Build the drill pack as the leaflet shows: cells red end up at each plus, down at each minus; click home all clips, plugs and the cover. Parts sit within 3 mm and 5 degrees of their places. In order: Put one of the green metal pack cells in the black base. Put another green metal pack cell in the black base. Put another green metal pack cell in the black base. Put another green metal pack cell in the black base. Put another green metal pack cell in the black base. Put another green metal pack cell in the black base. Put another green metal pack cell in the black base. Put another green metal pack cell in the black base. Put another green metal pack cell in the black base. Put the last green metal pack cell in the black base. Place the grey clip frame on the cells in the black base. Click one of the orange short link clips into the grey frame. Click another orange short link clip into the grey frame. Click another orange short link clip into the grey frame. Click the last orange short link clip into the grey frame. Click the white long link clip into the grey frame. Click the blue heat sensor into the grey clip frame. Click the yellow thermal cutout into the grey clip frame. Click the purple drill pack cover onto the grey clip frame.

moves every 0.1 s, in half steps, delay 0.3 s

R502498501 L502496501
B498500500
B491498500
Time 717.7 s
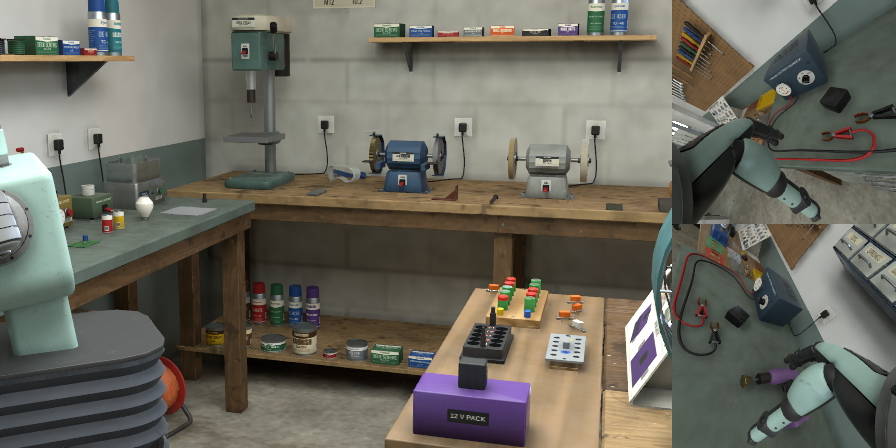C510 R244571644500600500408500461081t513490603i518589604m503590605e263535728 L260582552500600500592500539081t513510603i518411604m503411605e333558511

B482497500
B474495500
B466494500
B458493500
B451491500
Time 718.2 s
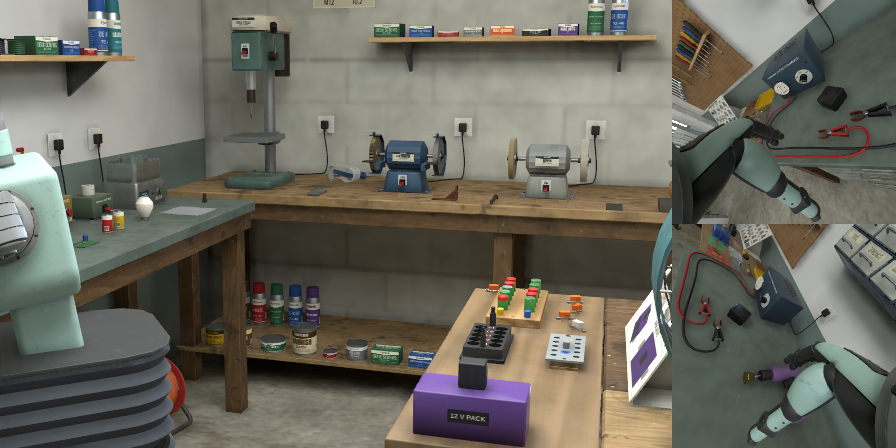C510 R248572646501600500408501461081t513490603i518589604m503590605e267535730 L263583555501600500592499539081t513510603i518411604m503411605e337558513

B446490500
B442490500
B437489499
R504496501 B434488499
B433488500
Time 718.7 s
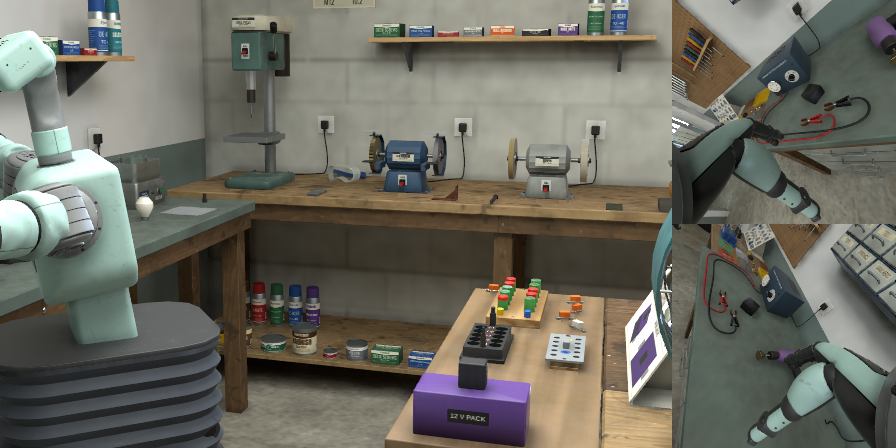C510 R271571661500600500408500461081t513490603i518589604m503590605e287535744 L286582570500600500592499539081t513510603i518411604m503411605e357558527

B433488500
B433488500
B435489500
B439490500
B443490500
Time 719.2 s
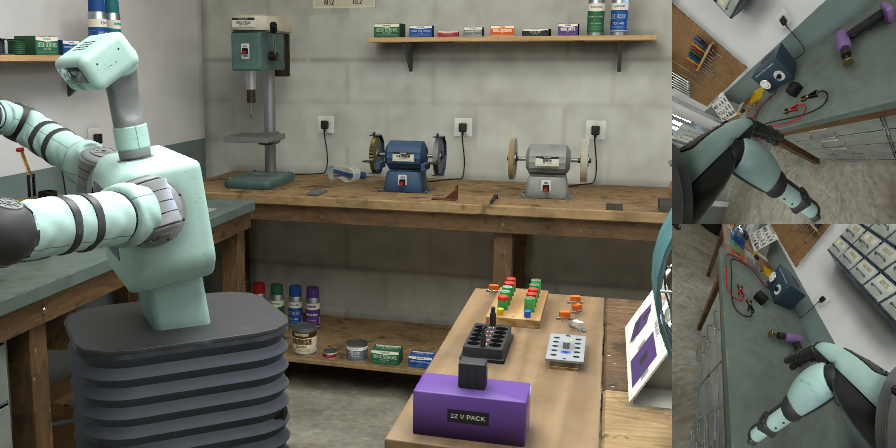C510 R302571682500600500408500461081t513490603i518589604m503590605e318535764 L318582591500600500592500539081t513510603i518411604m503411605e388558547

B448490500
B455492500
B461493500
B469494500
B477496500
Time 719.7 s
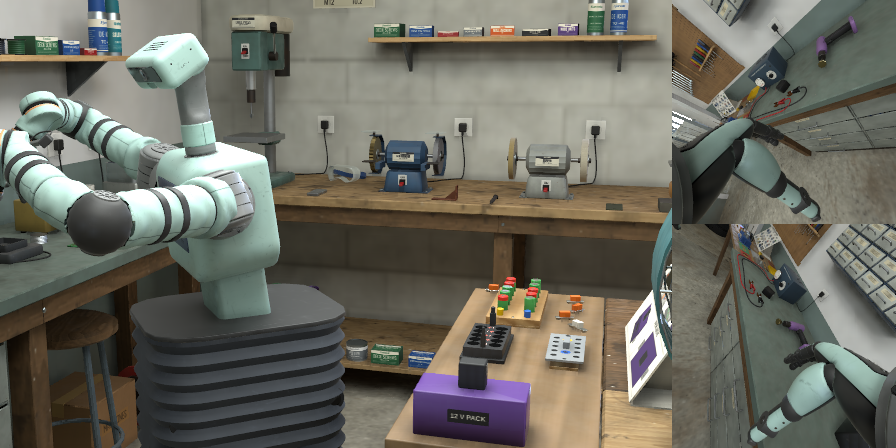C510 R329571700500600500408500461081t513490603i518589604m503590605e346535782 L345582608500600500592500539081t513510603i518411604m503411605e416558565

L501500498 B486498499
B494499500
B499500503
B501500506
B501500511
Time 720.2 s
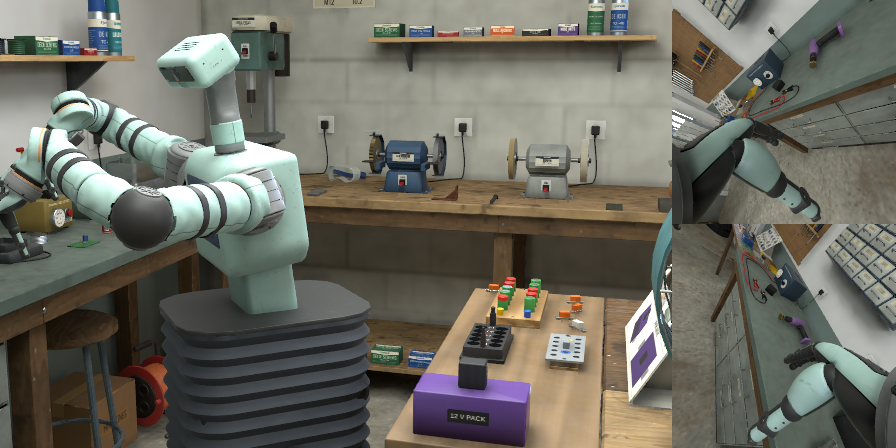C510 R341571707500600500408500461081t513490603i518589604m503590605e359535791 L356582616500600500592500539081t513510603i518411604m503411605e429558574

B500500516
B500500520
B500500525
B500500530
B501500533
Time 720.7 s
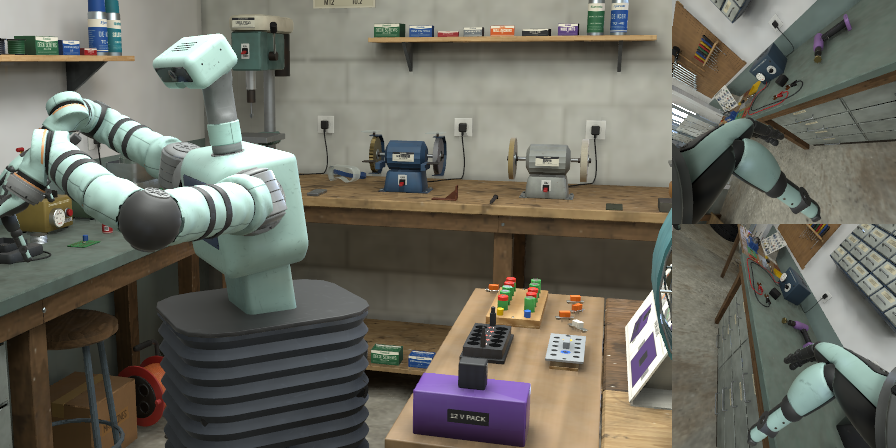C510 R340571702500600500410500457081t513490603i518589604m503590605e357535788 L359582611500600500590499543081t513510603i518411604m503411605e434558573

B501500537
B500500542
B500500546
B500500550
B500500554
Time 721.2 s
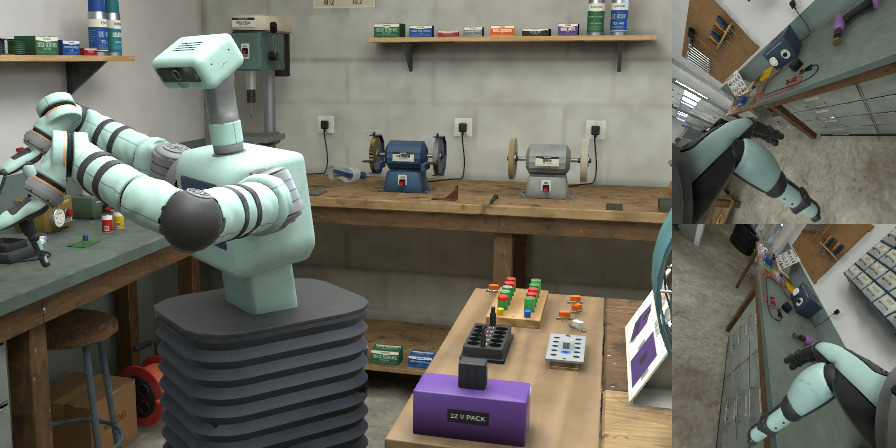C510 R341571687500600500416500446081t513490603i518589604m503590605e347535775 L371583600501600500584499554081t513510603i518411604m503411605e449558571

B500500557
B500500560
B500500564
B500500567
B500501569
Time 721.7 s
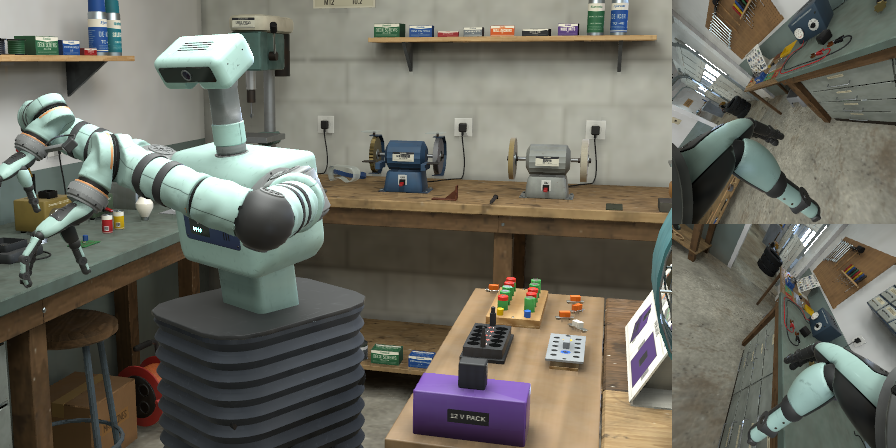C510 R347571664500600500428500430081t513490603i518589604m503590605e335535752 L395582584500600500571500570081t513510603i518411604m503411605e475558572

B500501572
B500500574
B500500577
B500500578
B500500580
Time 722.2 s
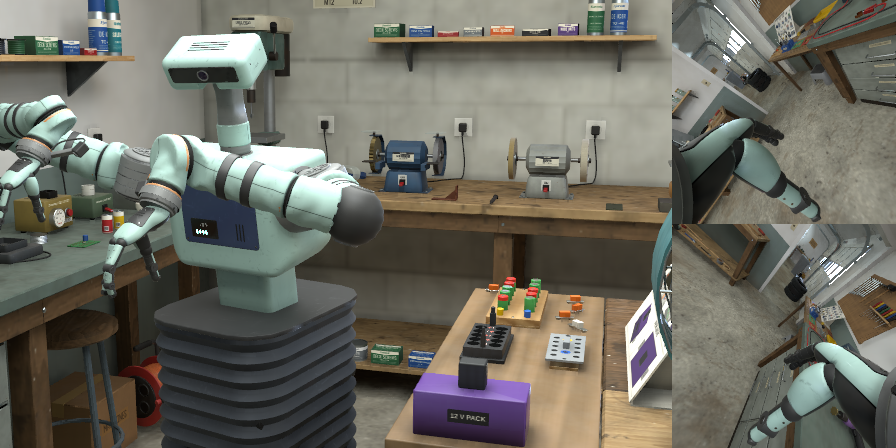C510 R361571636500600500450500414081t513490603i518589604m503590605e327535718 L429582572500600500550500587081t513510603i518411604m503411605e509558581

B500500581
B500500583
B500500584
B500500584
B500500584
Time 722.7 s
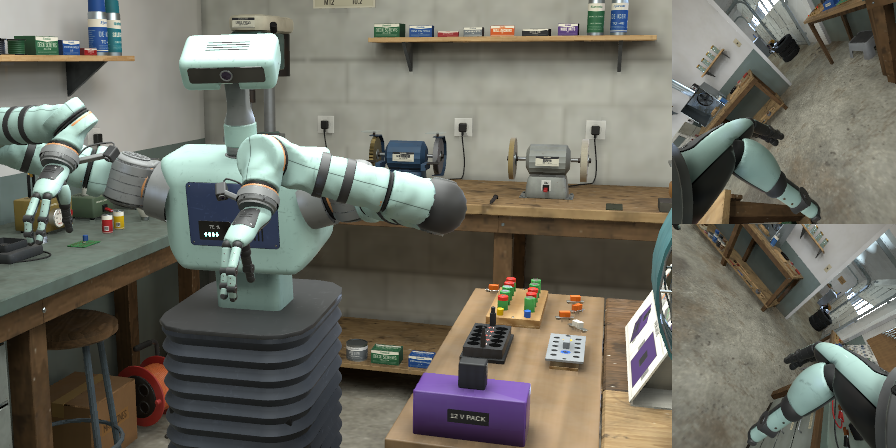C510 R386571610500600500478500402081t513490603i518589604m503590605e328535678 L470582569500600500521500598081t513510603i518411604m503411605e543558602

B500500585
B499500586
B499500584
B500500584
B500500583
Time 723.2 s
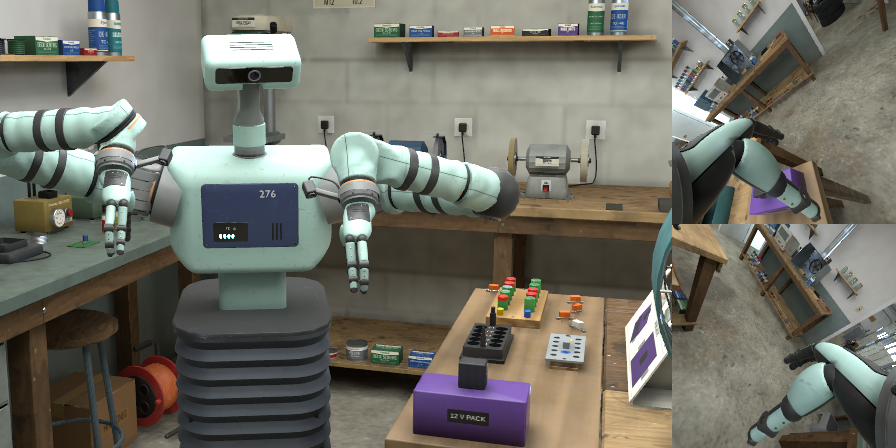C510 R420571592500600500511500401081t513490603i518589604m503590605e343535638 L512582581500600500489500599081t513510603i518411604m503411605e571558636

B500500582
B500500581
B500500579
B500500578
B500500576
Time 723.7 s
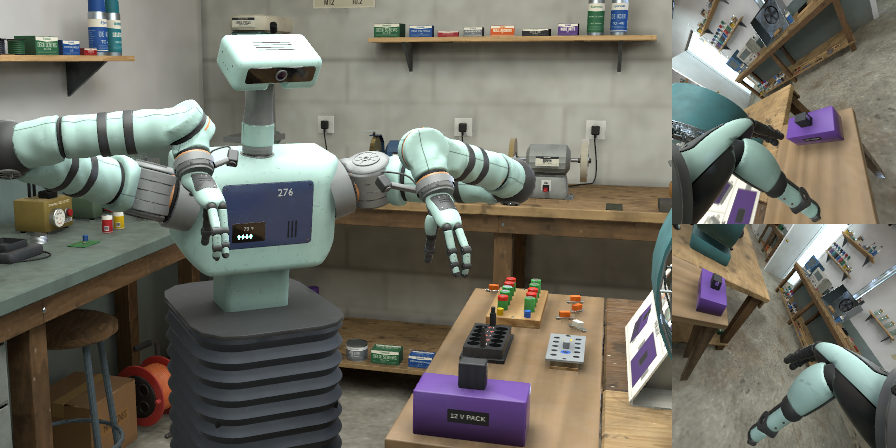C510 R457571586500600500542500409081t513490603i518589604m503590605e370535605 L548582605500600500457499591081t513510603i518411604m503411605e586558676

B500500573
B500500571
B500500568
B500500565
B500500562
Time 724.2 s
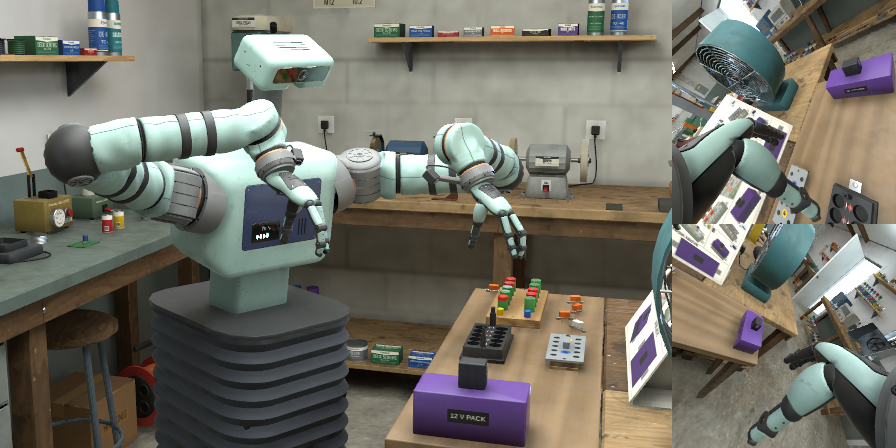C510 R492571591500600500567500426081t513490603i518589604m503590605e403535583 L573582636500600500433500574081t513510603i518411604m503411605e588558715

B500500559
B500500555
B500500551
B500500548
B500500545
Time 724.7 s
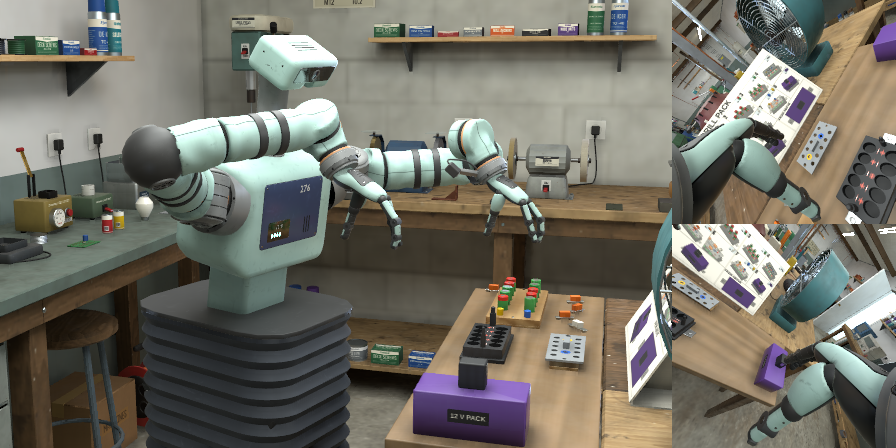C510 R518571603500600500583500444081t513490603i518589604m503590605e434535573 L586582665500600500417500556081t513510603i518411604m503411605e581558747

B500500540
B500500536
B500500532
B500500527
B500500523
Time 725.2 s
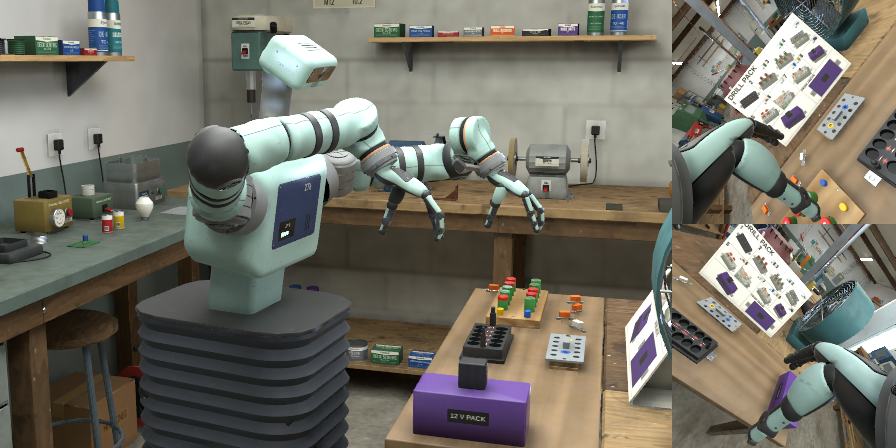C510 R534571614500600500591500459081t513490603i518589604m503590605e458535571 L590582688500600500409500541081t513510603i518411604m503411605e571558769

B500500518
B500500514
B500500509
B500500504
hold
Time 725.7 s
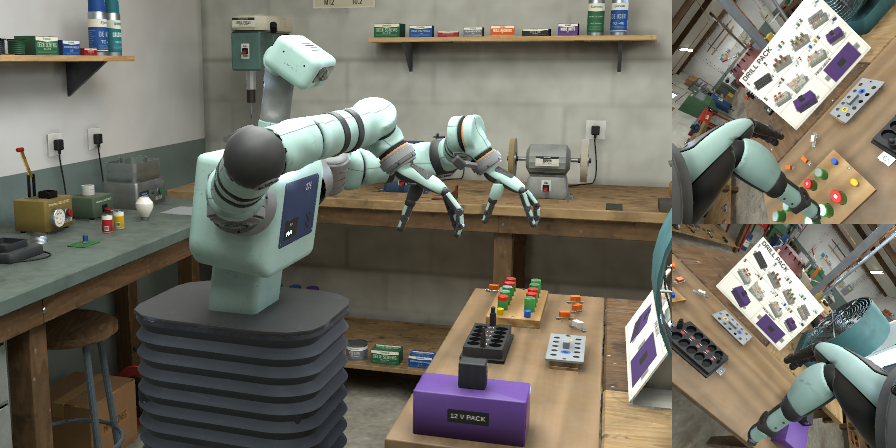C510 R542571622500600500595500468081t513490603i518589604m503590605e471535572 L591582700500600500405500532081t513510603i518411604m503411605e564558780

hold
L505512529t500497501i500503501m500503500
L515526557t500494501m500502500
L517532569t500498501i500502501
L518532567t500495500i500505500m500505500
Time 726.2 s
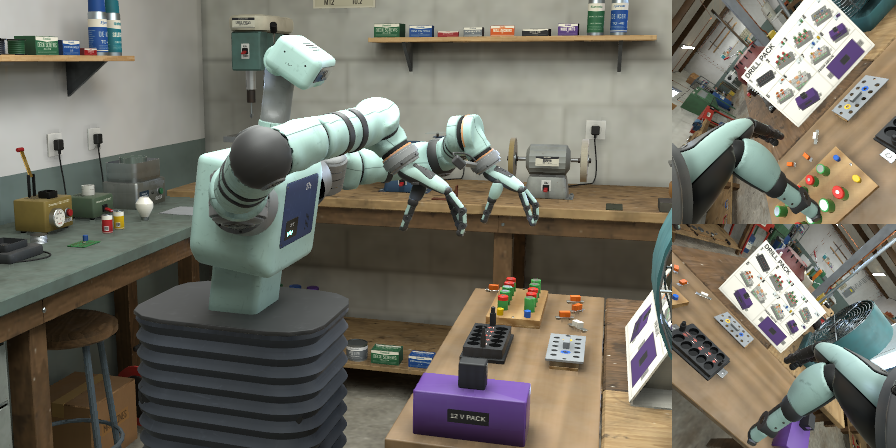C510 R543571623500600500595500469081t513490603i518589604m503590605e473535572 L591582702500600500405500531081t513510603i518411604m503411605e563558782

L516532566t500495500i500505500
L517534564i500506500m500507500
L517534564t500495500i500506499m500505500
L514530559t500495500m500505500
L507516536i500500499m500505500
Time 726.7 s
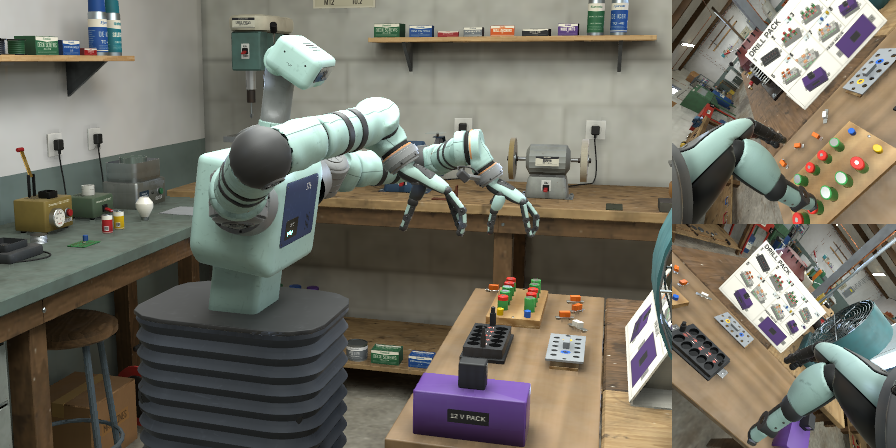C510 R543571623500600500595500469081t513490603i518589604m503590605e473535572 L596592721500600500405500531072t513503604i518420607m503416605e554563797

Lt500497500m500501500
Lt500490500i500504500m500504500
L498496499t500498500i500501500m500501500
L499502502t500499500m500502500
L500520513t499500500i500499500
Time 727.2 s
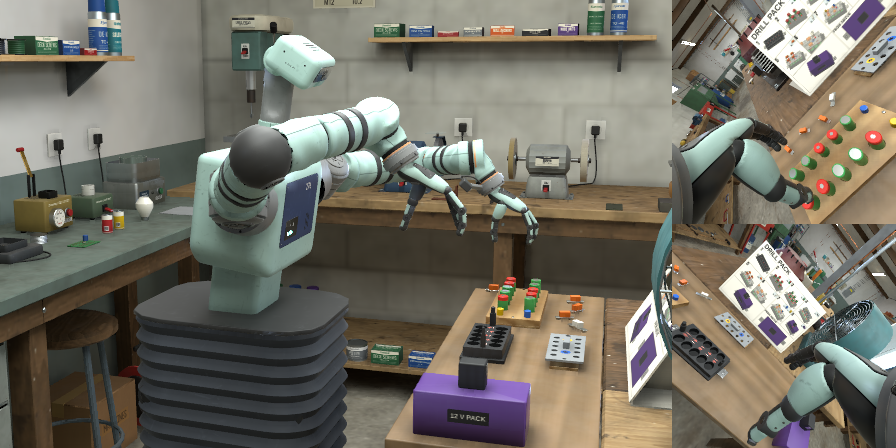C510 R543571623500600500595500469081t513490603i518589604m503590605e473535572 L599598731500600500405500531062t513497604i518423606m504423605e547565806

L501540523t500492500i500504500m500503500e484524516
L501550530t500498500i500501500m500502500
L501552530t500496500i500506500m500505500
L501552528t500497500i500504500m500505500
L501548523t500497500m500505500
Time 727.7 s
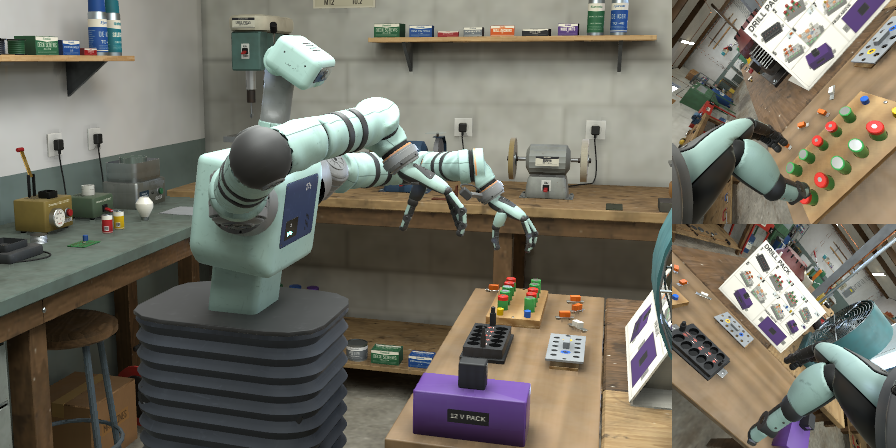C510 R543571623500600500595500469081t513490603i518589604m503590605e473535572 L600605734499600500405499531052t513491605i518426606m504426605e545567808

L499530515i500504500m500505500
Li500501500m500501500
Lt501490498i500507499m500503499
Lt500499500i500501500m500501500
Lt500492499i500506499m500504499
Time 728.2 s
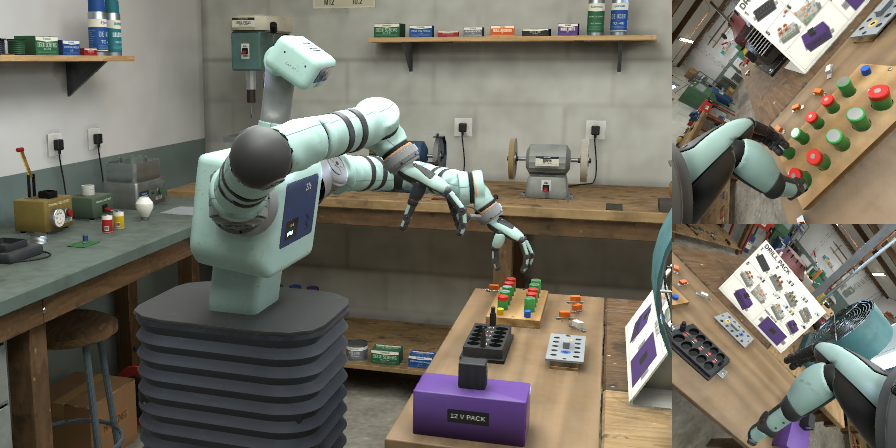C510 R543571623500600500595500469081t513490603i518589604m503590605e473535572 L600617740500600500405500531043t513487605i517432606m504432605e540571812

Lt499505500i500499500m500501500
L497494501t500504500
L496494501
hold
hold
L500504506t500499500i500502500m500501500
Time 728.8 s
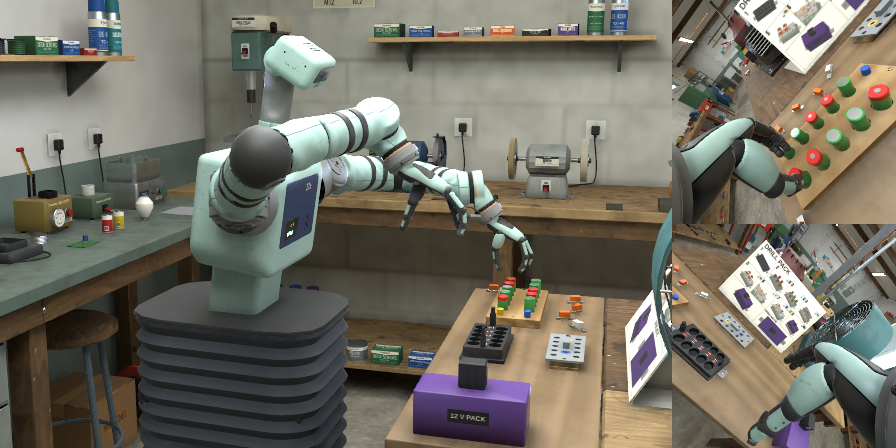C510 R543571623500600500595500469081t513490603i518589604m503590605e473535572 L600616740500600500405500531037t513484604i517435605m504435605e540571812

L504510514t500496500i500503500
L505514516t500498500i500502500
L503514516t500495500i500503500m500501500
L501514511t501487498i500508499m500504500
L499514502t500499500i500501500m500500501
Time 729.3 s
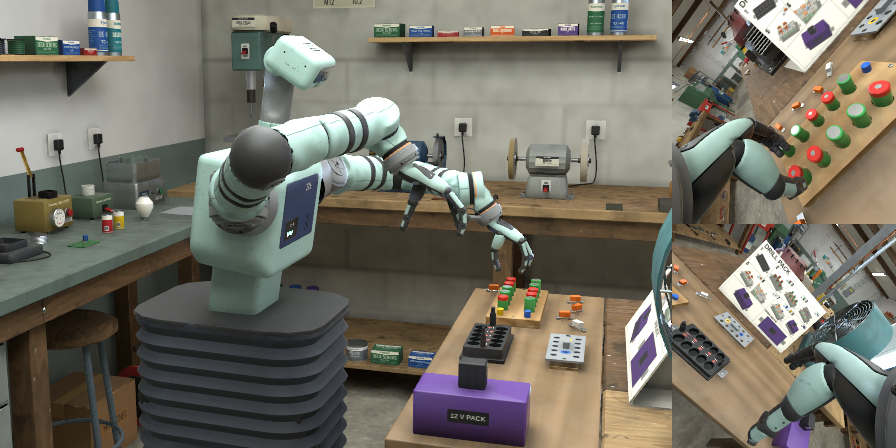C510 R543571623500600500595500469081t513490603i518589604m503590605e473535572 L601618742499600500405499531038t513486604i517436605m504435605e539571813

L498516499t500503500m500501500
L498516499t499507501
L498508499m500501500
L498500499i500499500
hold
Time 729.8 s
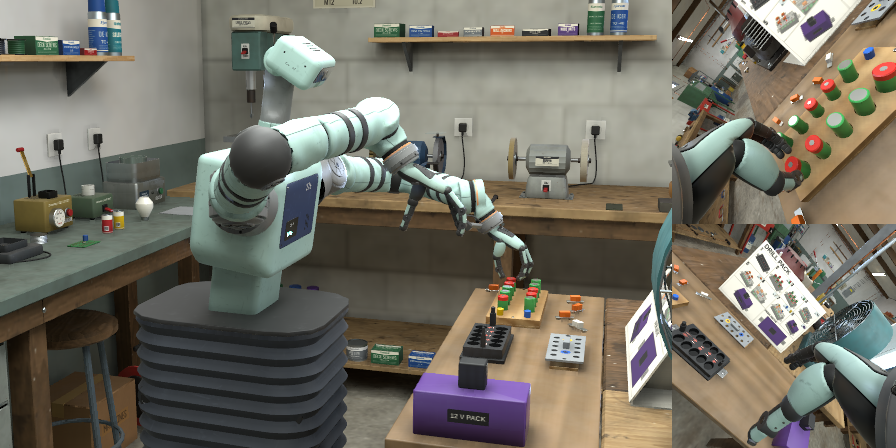C510 R543571623500600500595500469081t513490603i518589604m503590605e473535572 L602623744499600500405499531029t513480604i517440605m504437605e538573813

hold
L498498499t500497500i500502500m500503500
Li500501500m500501500
Lt501491498i500505499m500503499
Lt500496500i500504500m500504500
Lt500497500i500504500m500505500
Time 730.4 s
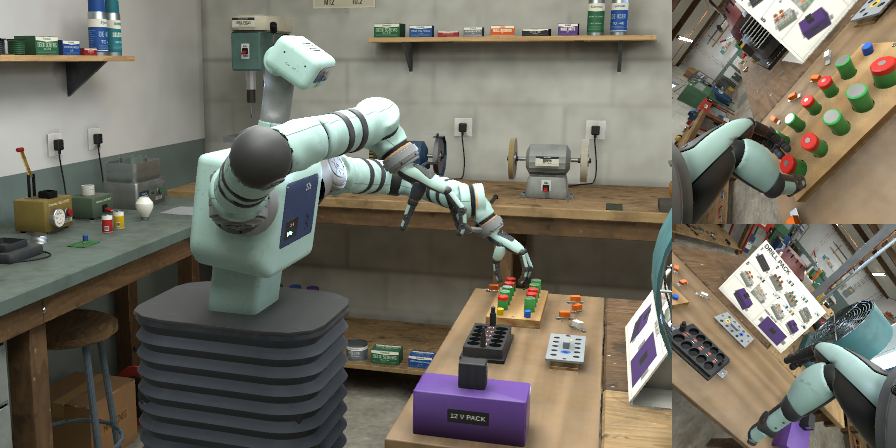C510 R543571623500600500595500469081t513490603i518589604m503590605e473535572 L602624743500600500405500531032t513483604i517438605m504439605e538574813

Lt499499501i500503501
Lt500498500i500504500m500505500
Lt500497500i500504500m500505500
Lt500496500i500505500m500505500
Lt500501500i500505500m500499500
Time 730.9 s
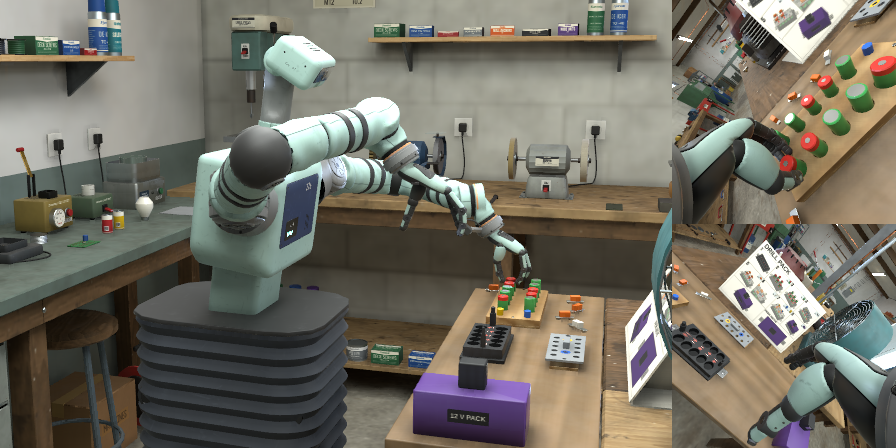C510 R543571623500600500595500469081t513490603i518589604m503590605e473535572 L602624743499600500405500531022t513478604i517443605m504444605e538574813

Li500505500
Lt500495499i500503499m500503499
Lt501487497i500506498m500506499
L497498501i500505498
R498498499 Lt501489497
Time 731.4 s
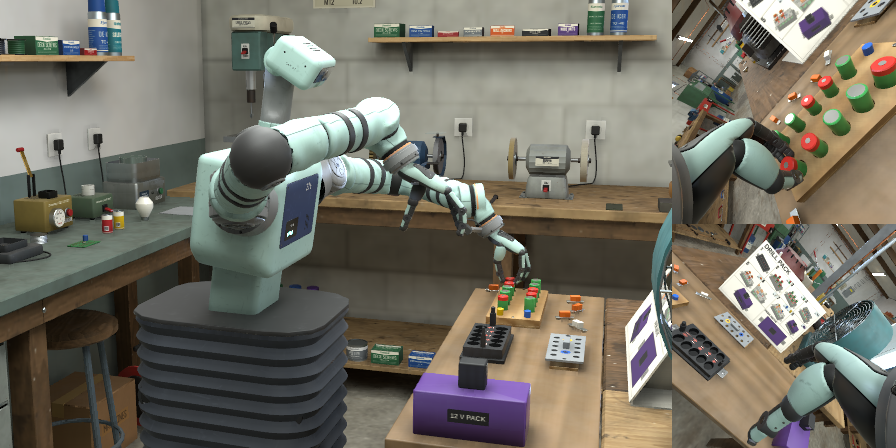C510 R543571623500600500595500469081t513490603i518589604m503590605e473535572 L602624743500600500405500531019t513478604i518449606m504445605e538574813

R506508494504498499500 L498490499t501488497i499506498m500505498
R514518488507498498500 L498484499t501488496i499507497m500506497
R515522486509498497500 L498480499
R515524486509496497500 L498480499
R515524486509496497500 L496480499
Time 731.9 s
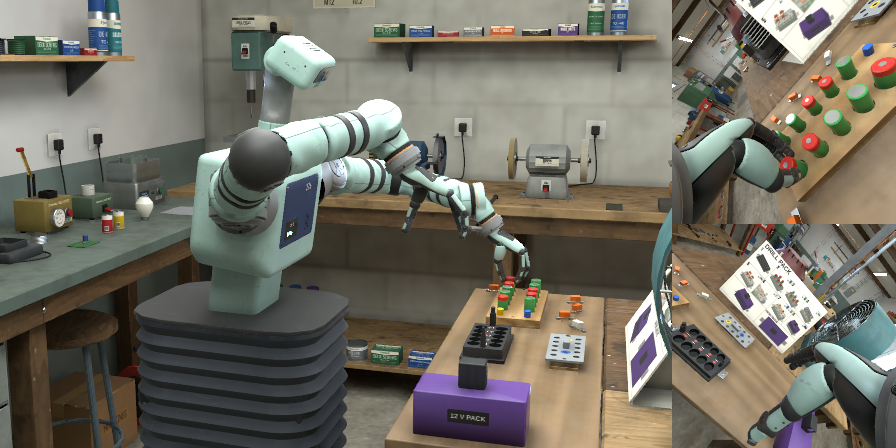C510 R544573622500600502595501470081t513490603i518589604m503590605e473536572 L602624744499600500405499531015t513475604i518449605m503447606e538574813

R515524486509498497500 L498478499
R515524486509498497500 L497470497
R517522487509496497500 L496460494
R517522487509496497500 L494456494
R515524486509498497500 L493456489
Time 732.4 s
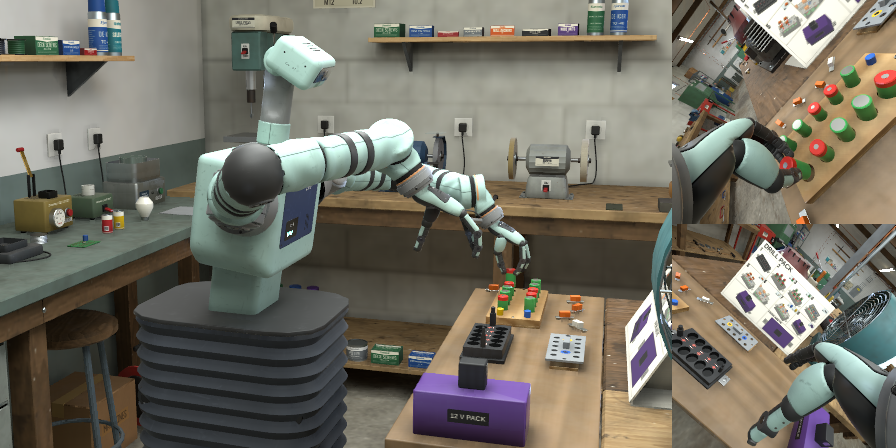C510 R549580619502599511596501472081t513490603i518589604m503590605e470541570 L602619743500600500405500531015t513475604i517449605m503447605e538571813

R513524485509498497500 L484460465
R515524486509498497500 L472464438
R515524486509498497500 L469476422t500487496
R517524487509496497500 L469488416t500485495i500508497m501506497
R517524487509496497500 L465494415t500483495i500509497m501507497
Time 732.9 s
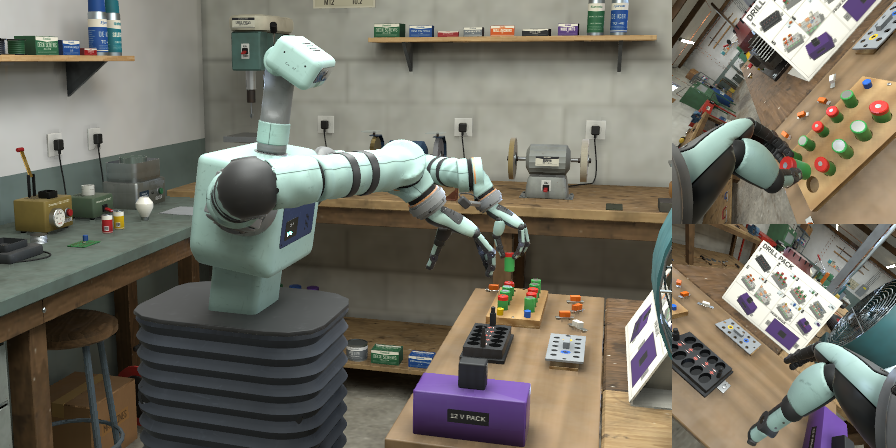C510 R554587615504598521597502475081t513490603i518589604m503590605e469546568 L599608737500600500405500531015t513475604i517449605m503447605e541567812

R515522486509498497500 L464496417t501482494
R514522488509498497500 L465496415498502499500m500508497
R514524488509498497500 L465496415t501483494i499509497
R516524489509498497500 L465496415
R517524487509496497500 L467496415
